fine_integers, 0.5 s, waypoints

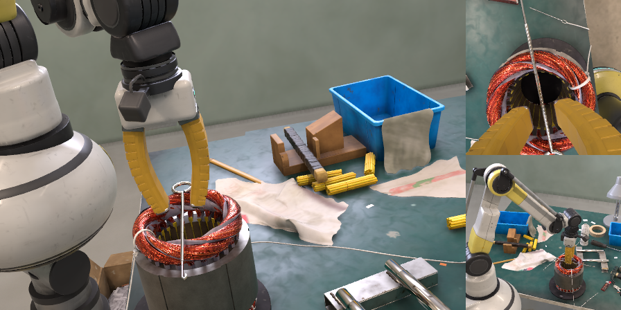R -11 -464 196, 0 0 -100, -71 71 0, 27. Camera -391 -942 543, 64 63 -43, 64 -76 -15
-1126,-46405,19625,12011,-29022,1,2706

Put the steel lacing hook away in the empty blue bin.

-1038,-46307,17385,12011,-29034,-22,2629
